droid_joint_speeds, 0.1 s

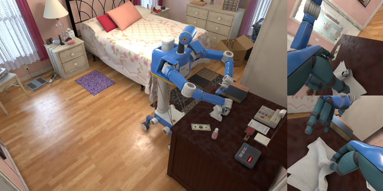R joints 81 40 -87 61 135 -62 -68, 631 -62 879, -10 0 -100, -2 100 0, 0, tips 14 41 122, 21 55 124, 4 57 124. L joints 68 56 -76 106 116 -28 -57, 527 -9 908, 21 -33 -92, 8 94 -32, 67, tips 15 8 123, 15 -104 124, 6 -44 74. Torso joints 567. Base. Camera 1011 -1386 2121, -55 51 -66, 69 72 -2

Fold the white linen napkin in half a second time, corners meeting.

[0.00, 0.00, 0.00, 0.00, 0.00, 0.00, 0.00, 1.00, 0.000, 0.000, 0.000, 0.000, 0.000, 0.000, 0.000, 0.000, 0.000, 0.58, -0.39, -0.46, -0.15, -0.54, 0.16, 0.94, 0.52, 0.000, -0.013, -0.004, 0.000, 0.032, -0.003, 0.000, 0.000, 0.000, 0.000, 0.000, 0.000, 0.00]
